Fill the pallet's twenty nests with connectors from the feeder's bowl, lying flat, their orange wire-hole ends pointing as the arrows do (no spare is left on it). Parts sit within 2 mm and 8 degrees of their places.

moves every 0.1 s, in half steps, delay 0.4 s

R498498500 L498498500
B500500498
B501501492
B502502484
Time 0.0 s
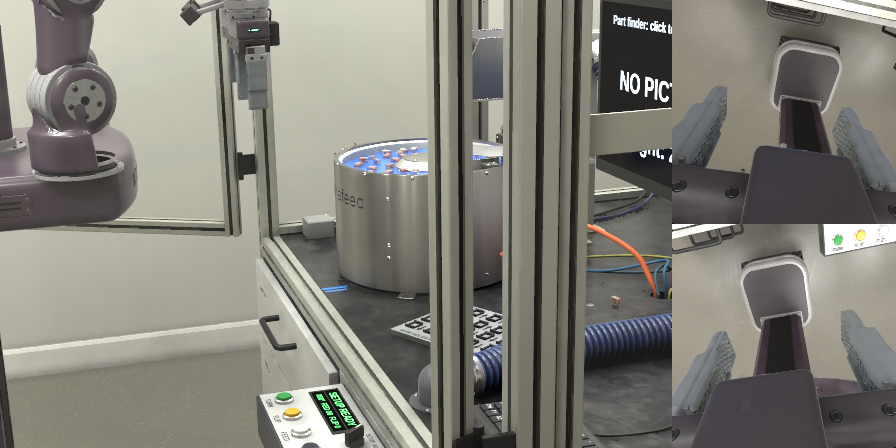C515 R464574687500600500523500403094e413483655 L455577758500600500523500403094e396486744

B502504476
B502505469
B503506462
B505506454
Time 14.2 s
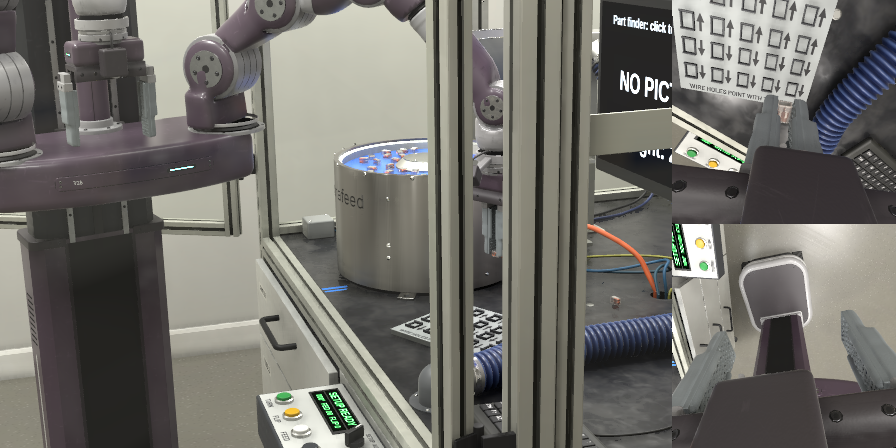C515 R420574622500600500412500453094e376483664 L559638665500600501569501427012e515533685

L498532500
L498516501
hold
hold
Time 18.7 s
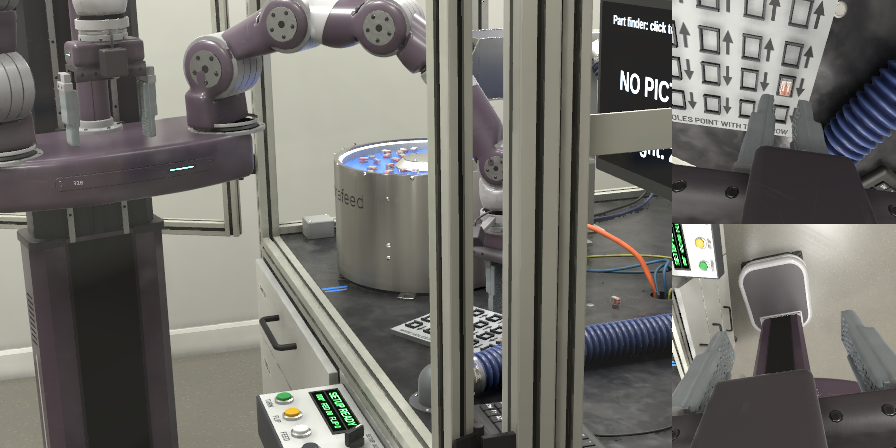C515 R420574622500600500412500453094e376483663 L559650663501600499567498426019e517540684

L474416557
L470424567501498502500
L466434574
L465442578501498502500
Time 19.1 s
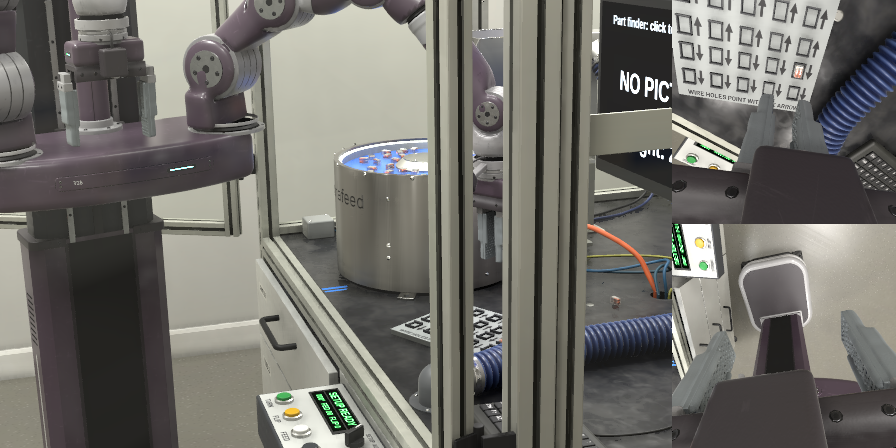C515 R420574622500600500412500453094e376483663 L556631671501600499568499427019e511523690

L463450584
L460458587501498502500
L460464587
L460470587502498500500
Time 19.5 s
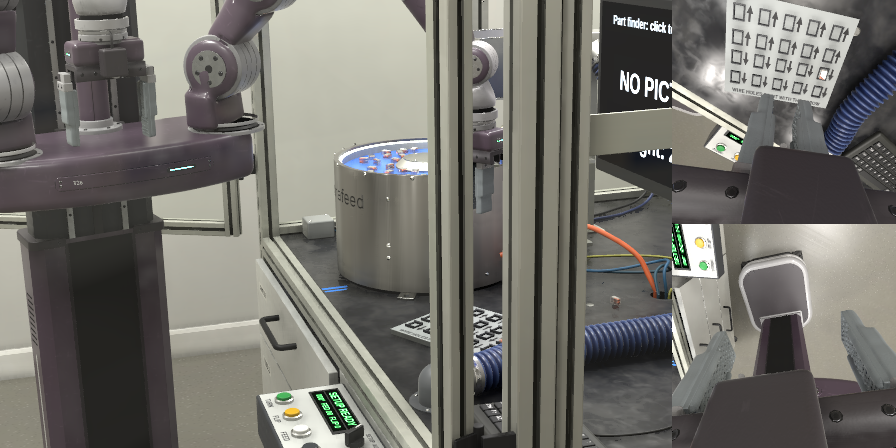C515 R420574622500600500412500453094e376483663 L549617686501600499569499427019e503508700

L460474591502496500500
L461478593
L461482593
L461484593501498502500
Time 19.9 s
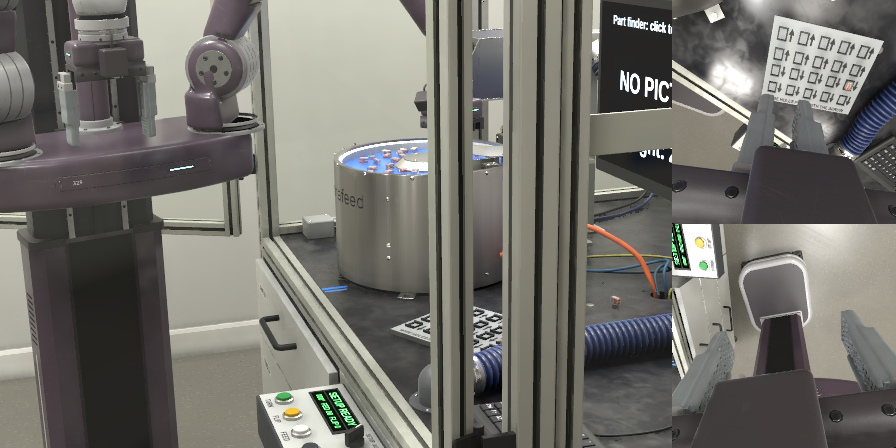C515 R420574622500600500412500453094e376483663 L542609704501600499570499428019e495500711

L461486593
L459490593
L457492593
L458494591504498501500
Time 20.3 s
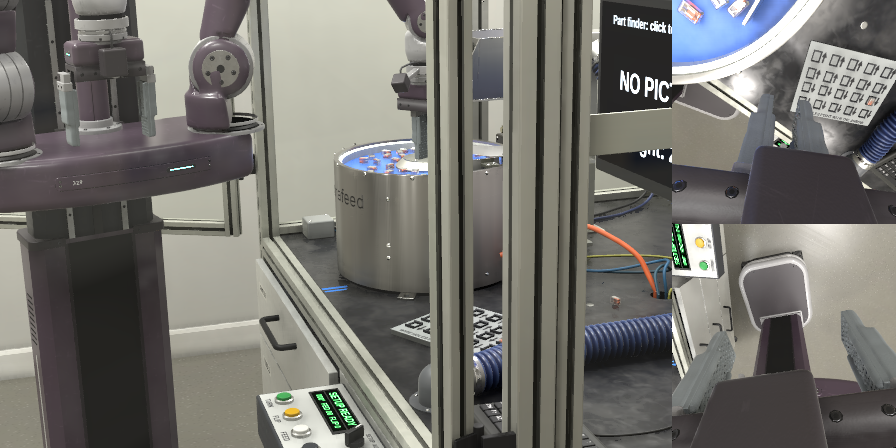C515 R420574623500600500412500453094e376483663 L534605724500600499571499430019e488495720

L463510586
L467528576
L477544552
L488552526
